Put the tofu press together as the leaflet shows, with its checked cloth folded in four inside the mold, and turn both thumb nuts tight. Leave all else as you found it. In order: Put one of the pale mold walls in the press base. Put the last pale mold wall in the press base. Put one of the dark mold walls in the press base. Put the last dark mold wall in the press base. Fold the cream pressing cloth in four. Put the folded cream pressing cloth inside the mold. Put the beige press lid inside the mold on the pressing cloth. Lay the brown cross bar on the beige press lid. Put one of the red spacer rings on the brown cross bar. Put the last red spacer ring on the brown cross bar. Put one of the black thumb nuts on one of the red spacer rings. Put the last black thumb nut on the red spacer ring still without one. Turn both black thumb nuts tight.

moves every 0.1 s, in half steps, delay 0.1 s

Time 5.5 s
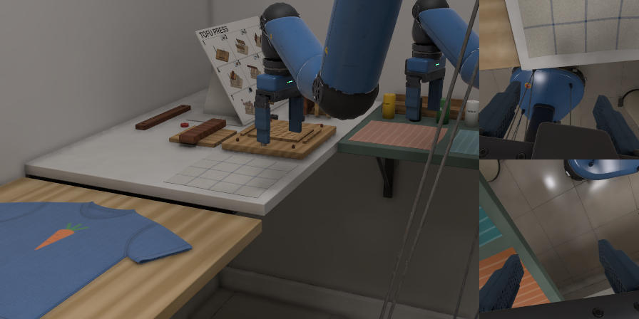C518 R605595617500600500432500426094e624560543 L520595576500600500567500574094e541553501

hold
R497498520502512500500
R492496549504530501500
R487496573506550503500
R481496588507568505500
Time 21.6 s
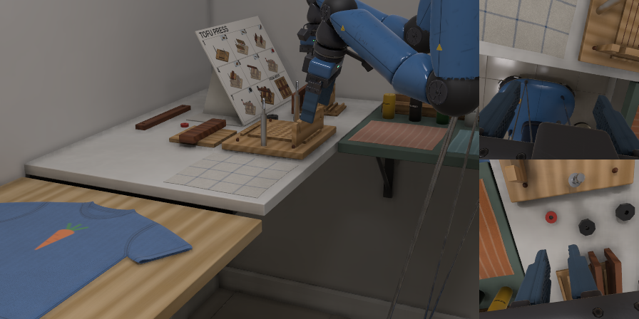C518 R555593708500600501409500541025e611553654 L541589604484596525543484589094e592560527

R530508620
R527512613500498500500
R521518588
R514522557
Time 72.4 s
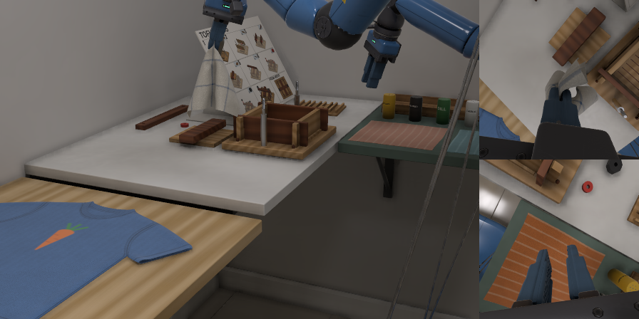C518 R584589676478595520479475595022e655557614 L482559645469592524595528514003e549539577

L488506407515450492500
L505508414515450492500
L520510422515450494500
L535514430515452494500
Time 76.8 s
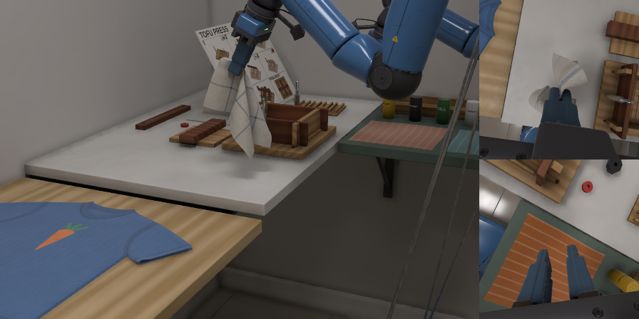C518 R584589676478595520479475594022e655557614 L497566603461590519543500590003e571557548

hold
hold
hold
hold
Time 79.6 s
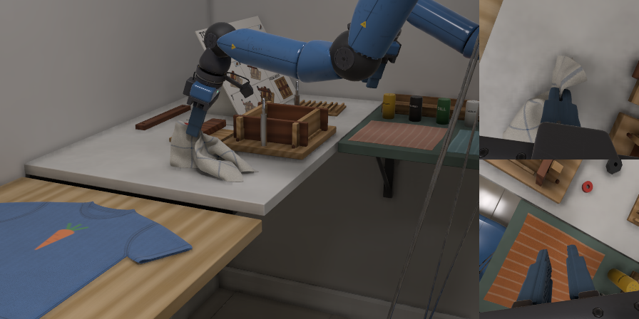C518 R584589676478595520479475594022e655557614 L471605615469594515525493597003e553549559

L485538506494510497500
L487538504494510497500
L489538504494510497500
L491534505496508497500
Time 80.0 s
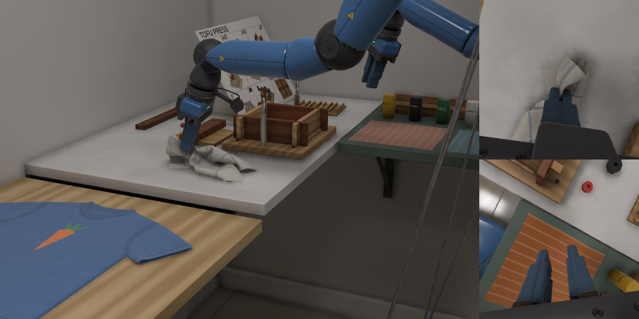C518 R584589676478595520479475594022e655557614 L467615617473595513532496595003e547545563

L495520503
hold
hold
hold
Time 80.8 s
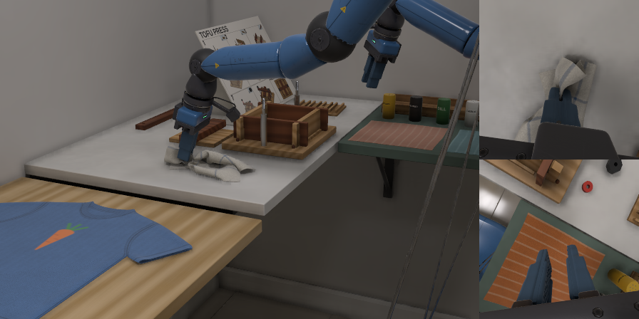C518 R584589676478595520479475594022e655557614 L466619617475596512536498593003e544542565

hold
hold
hold
hold
hold
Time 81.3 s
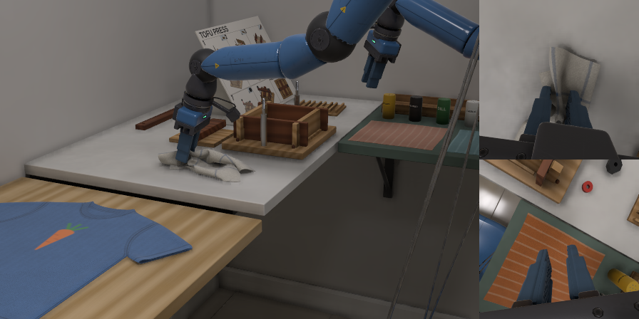C518 R584589676478595520479475594022e655557614 L466619617475596512536498593029e544542565

L500490500
L500468500
L502452498500502500510
L505448495
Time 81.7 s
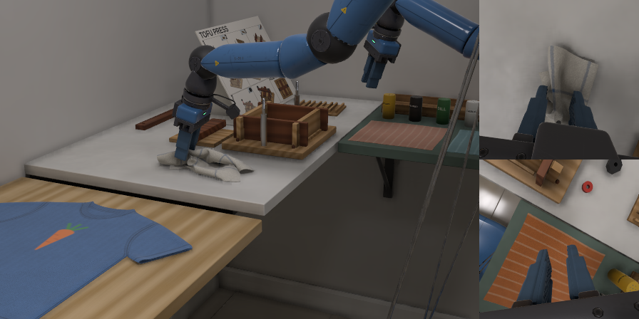C518 R584589676478595520479475595022e655557614 L466616617474596512536498593031e545543565

L514454486498510498500
L533466471495532493500
L547478457492552489500
L554490454488566486500
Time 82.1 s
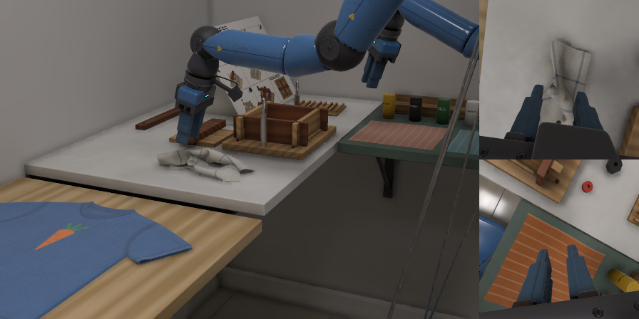C518 R584589676478595520479475595022e655557614 L470606614478597514546498589041e549547561

L554498454486572488500
L551502455485574490500
L549504455485574492500
L550506451483574493500
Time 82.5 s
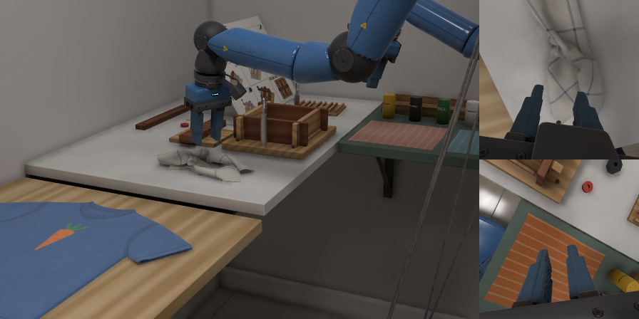C518 R584589676478595520479475594022e655557614 L481605604493599511585500553041e553550555

L548510451483566495500
L541516458488548496500
L531516468492530499500
L517510482496514499500
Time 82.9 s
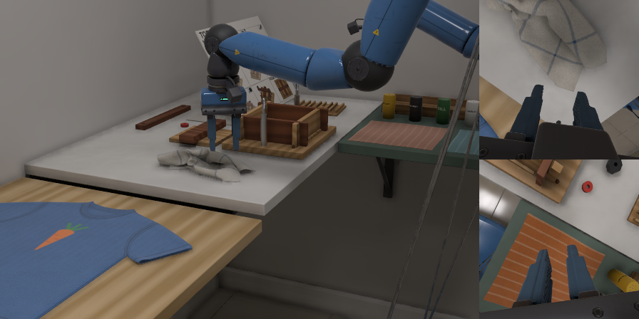C518 R584589676478595520479475595022e655557614 L491607594500600502600500508041e560554551

hold
hold
hold
hold
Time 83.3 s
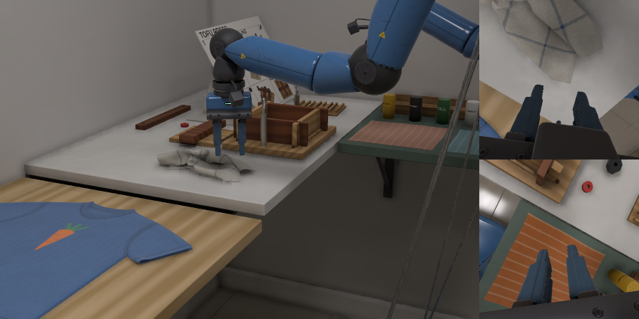C518 R584589676478595520479475594022e655557614 L494609591500600500600500501041e562555550

L499526508500502500500
L498550516500506502500
L496552514
L499544508500502500500
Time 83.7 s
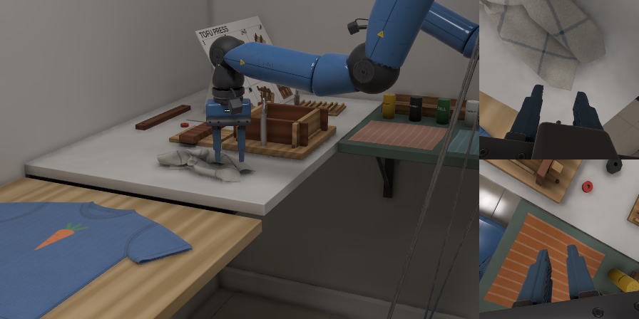C518 R585589676478595520479475594022e655557614 L493614593500600500600500499041e561554550

L500536502
L500530500
L500518500
L500508502
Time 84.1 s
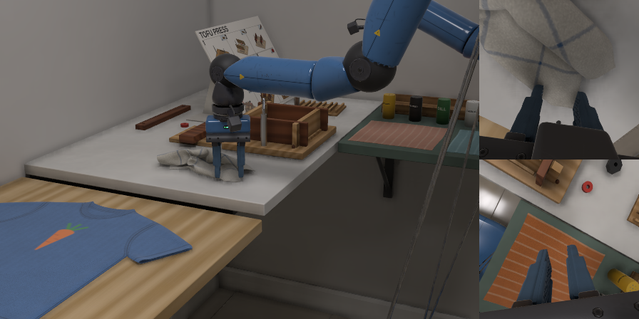C518 R584589676478595520479475595022e655557614 L493623594500600500600500498041e560554551

hold
L500502500
L500502500500500500497
L500502500500500500496
L500502500500500500508
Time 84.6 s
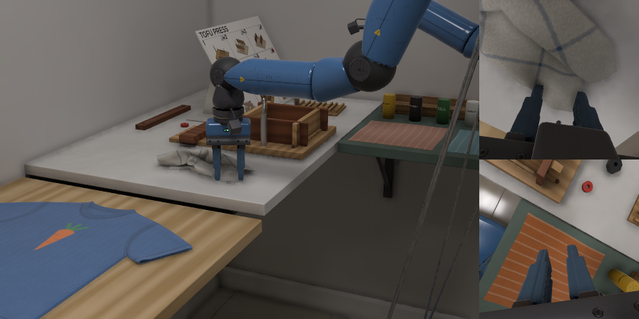C518 R585589676478595520479475594022e655557614 L493624594500600500600500498041e560554552

hold
L500502498500500498497
hold
hold
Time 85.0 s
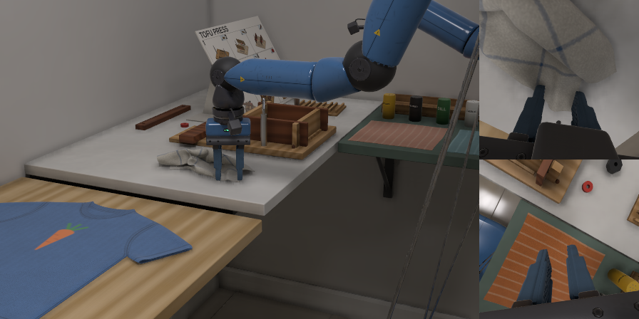C518 R585589676478595520479475594022e655557614 L493624594500600500600500498039e560554552

hold
L500502500498500500497
hold
L502502500500500500497
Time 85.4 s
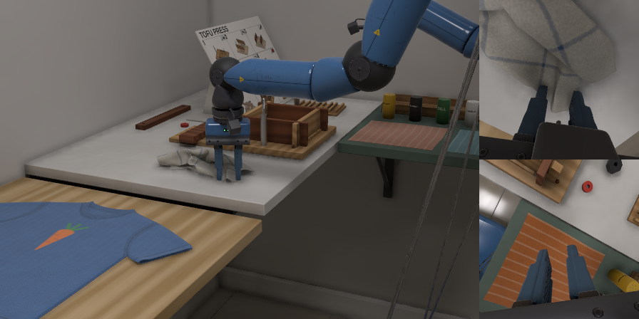C518 R585589676478595520479475594022e655557614 L493624594500600500600500498030e559554552

hold
L502502498500500500497
hold
L500502498500500498497
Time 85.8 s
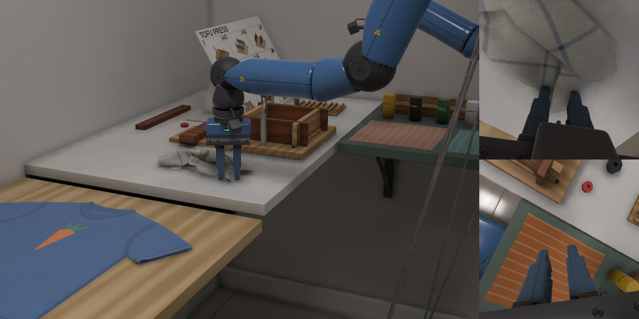C518 R585589676478595520479475594022e655557614 L493624594499600500600501498025e560554552

hold
L500502500500500500497
hold
L502502500500500500497
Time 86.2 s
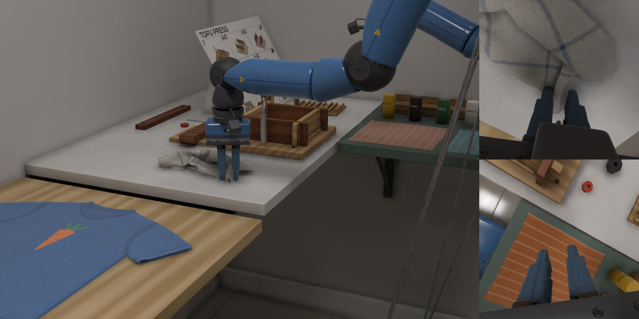C518 R585589676478595520479475594022e655557614 L493624594499600500600501498019e560554552

hold
L500502498498500498497
hold
L500502498500500500497
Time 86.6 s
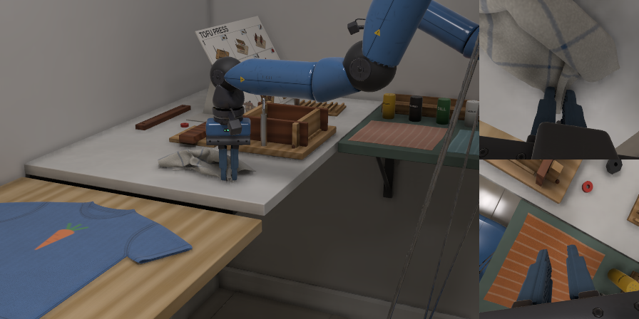C518 R585589676478595520479475594022e655557614 L493624594500600500600500498013e559554552

hold
L502502500500500500497
hold
hold
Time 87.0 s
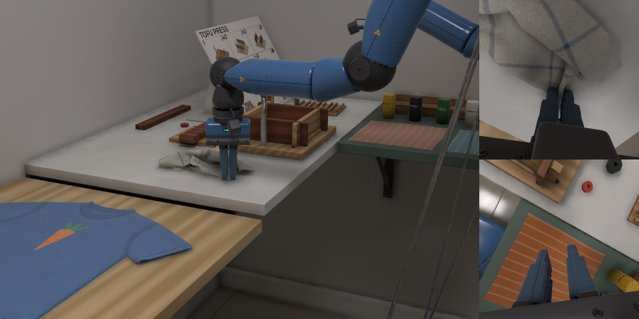C518 R585589676478595520479475594022e655557614 L493624594499600500600501498008e560554552

L500502498
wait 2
R475504478498482498518 L500498498
R448508456499462496500 L500492498
R432512441499442492500 L498488500
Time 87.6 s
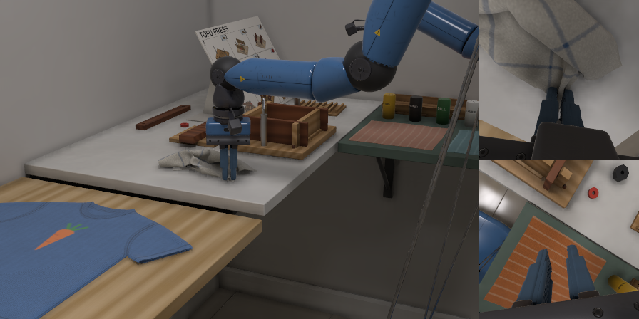C518 R581590672478596518469476592023e655557615 L493623594500600500600500498008e560554552

R425514434500428490500 L498484500
R425514434502422490500 L498480498500502500500
R431514437502418490500 L497480493502504498500
R436512442503418490500 L496484487502504498500
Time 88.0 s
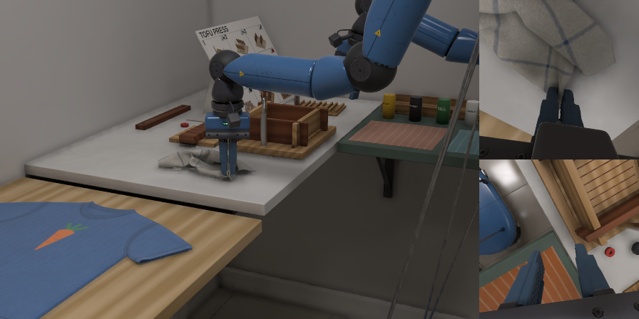C518 R565593659479597507424479562040e649559624 L492620594500600500600500497008e560554551

R439508446505418493500 L496488485502506498500
R441508451505418493500 L495492481504510499500
R442510453507420493500 L493494477504510499500
R444508453509420495500 L493498477504510499500
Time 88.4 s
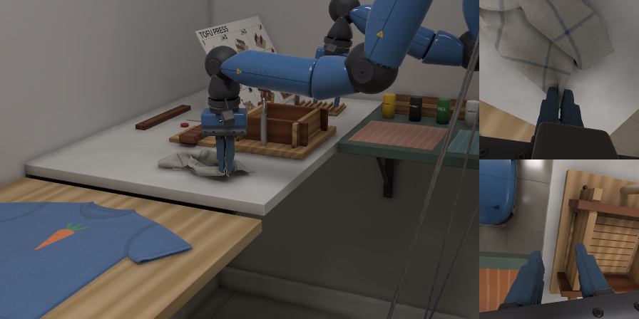C518 R551596647484599499401484505040e637560630 L491617590501600503600499491008e560554549

R444506453509420497500 L493498479504510499500
R442508455510420498500 L493496479504510499500
R442510457510420500500 L493496477504508499500
R442510457510420502500 L493496477504508499500
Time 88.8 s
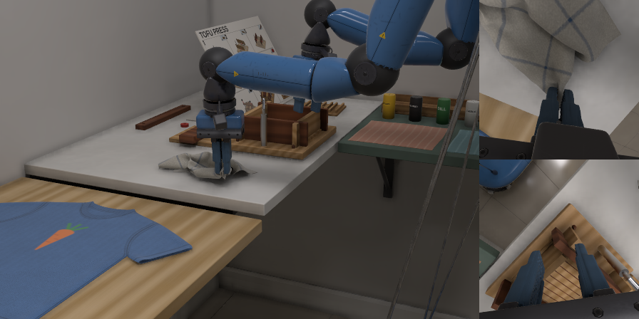C518 R538598637488599499417489445040e624559631 L490617585502600506599499484008e560555547

R444510455510420503500 L493496479504510499500
R442510453509420505500 L493496479504510499500
R439512450509420505500 L493494477504510499500
R435514446507420507500 L493496477504510499500
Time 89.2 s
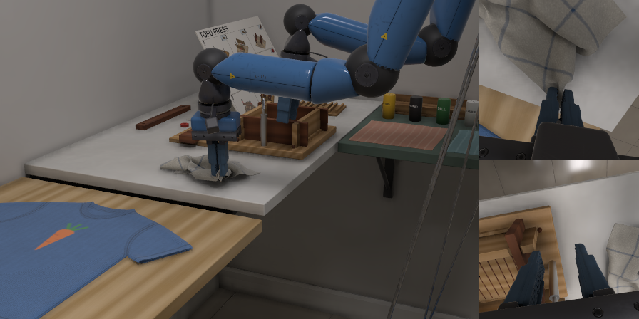C518 R525600627487599498465494407040e613557630 L488616580504599509597498477008e560555545

R434516441507420509500 L491498476504510501500
R426522440504422511500 L493498479504508501500
R424526440502428510500 L497496481502506498500
R437528450501446508500
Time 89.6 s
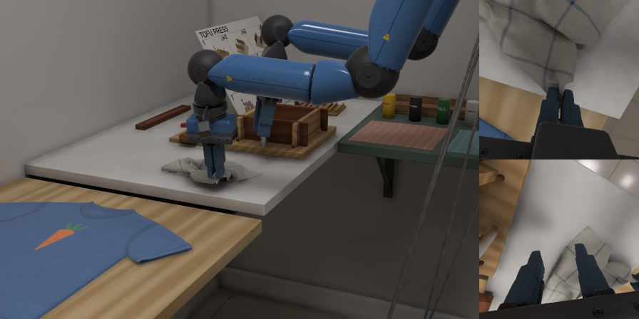C518 R509605614483598494525498403040e600552626 L486615575505599512595498470008e559555543

R453526463501468504500 L498498498500502500500
R477516480500486502500 L500500500
hold
R502498502500500502500
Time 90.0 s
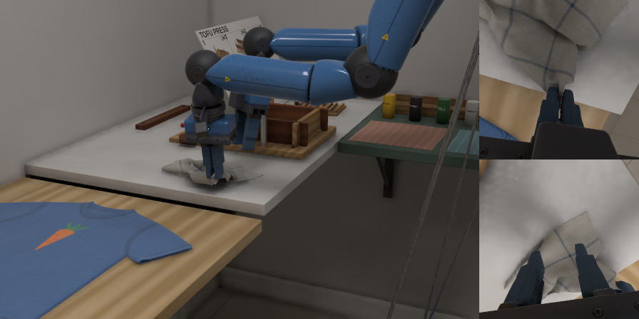C518 R500610607482598491545500411040e590547623 L486615574506599512595498469008e559555543

L502498500
hold
hold
hold
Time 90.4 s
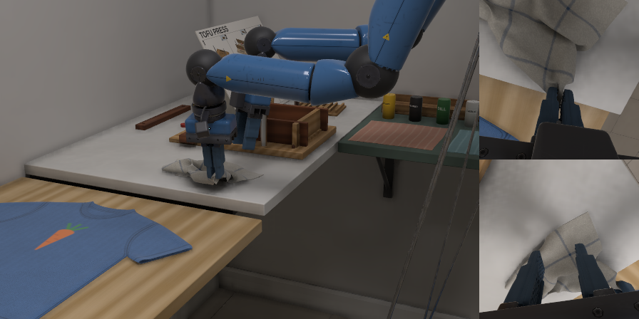C518 R501609608481598491545500411040e591547624 L486615574506599512595498469008e559555543

R506514485500484498500
R514528472503466496500
R517534470503462496500
R516534472502466498500
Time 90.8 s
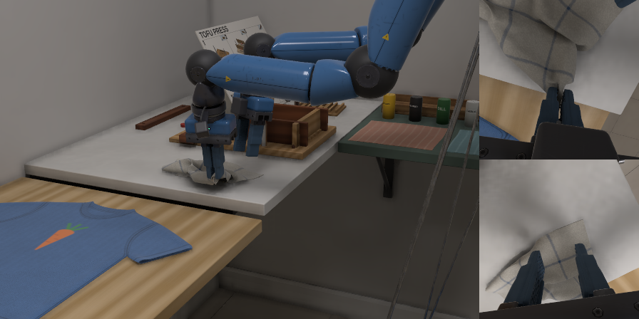C518 R502614604485598489559500419040e590547623 L486615574506599512595498469008e559555543

R511530481500478498500
R503526492500490498500
R500524498500496500500
R502522498
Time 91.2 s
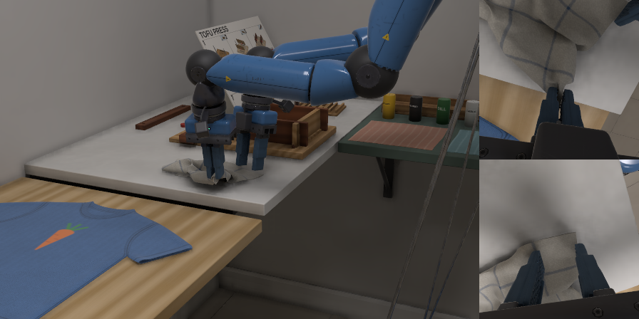C518 R504620600488599488570500429040e588546621 L486615574506599512595498469008e559555543

R502514500
R500506500500500500497
R500504500500500500508
hold
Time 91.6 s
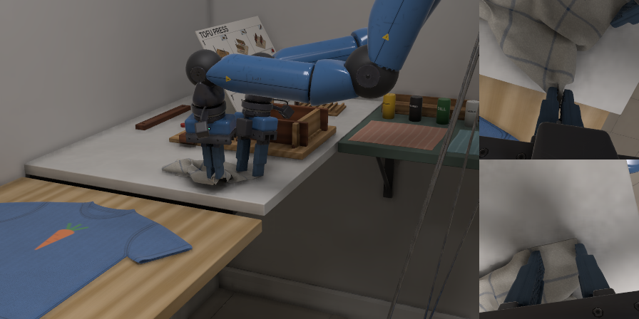C518 R504623600488598488570500429039e588545621 L486615574506599512595498469008e559555543

R500500500500500500497
R500500500
hold
R500500500500500500508
R500500500500500500497
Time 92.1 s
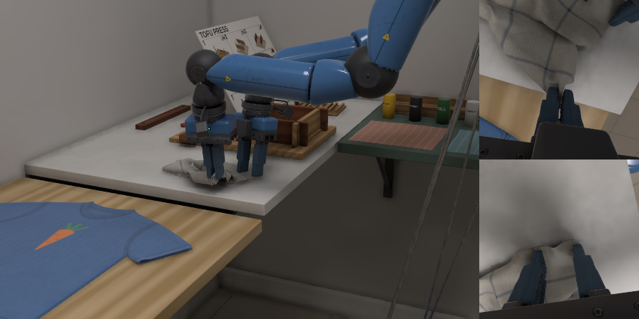C518 R504623600488599488570500429034e587545621 L486615574506599512595498469008e559555543

hold
hold
R500500500500500500497
hold
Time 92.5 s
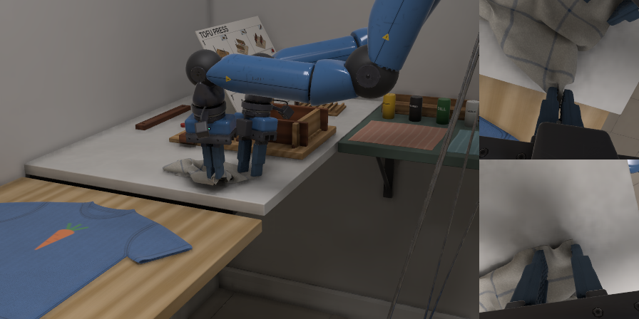C518 R504623600488599488570500429031e587545621 L486615574506599512595498469008e559555543

R500500500500500500497
hold
R500500500500500500497
hold
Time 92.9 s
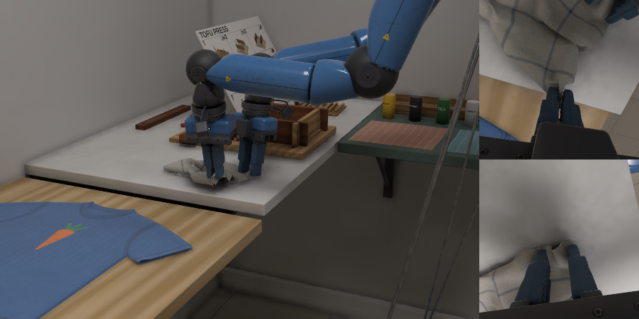C518 R504623600488599488570500429025e587545621 L486615574506599512595498469008e559555543

R500500500500500500497
hold
R500500500500500500497
hold
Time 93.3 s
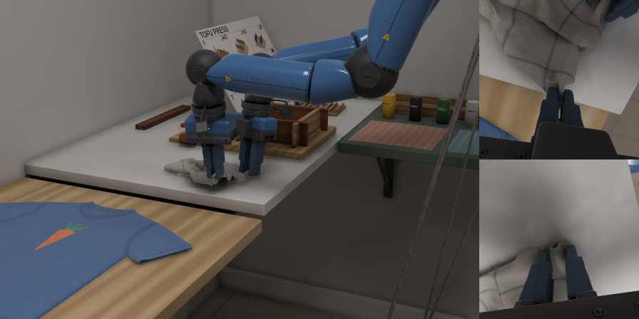C518 R504623600488599488570500429019e587545621 L486615574506599512595498469008e559555543

R500500500500500500497
hold
R502500500500500500497
hold
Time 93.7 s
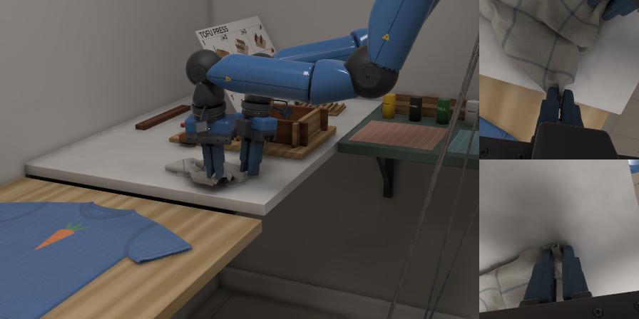C518 R504623600488599488570500429014e587545621 L486615574506599512595498469008e559555543

R500500500500500500497
hold
hold
hold
R500496498
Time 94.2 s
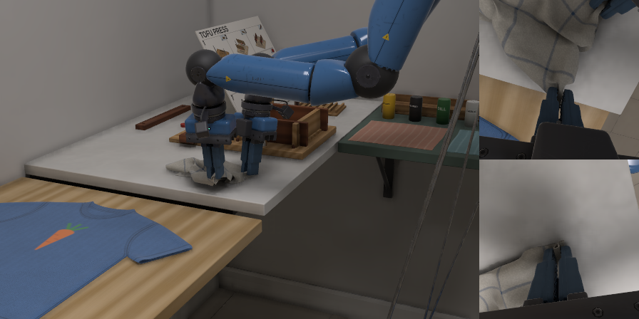C518 R504623600488599488570500429008e587545621 L486615574506599512595498469008e559555543

R502488500 L502496500
R506474511504496503500 L504480501501502508500
R513460520507492505500 L508462501502504516500
R516448525509490505500 L512450500503506521500
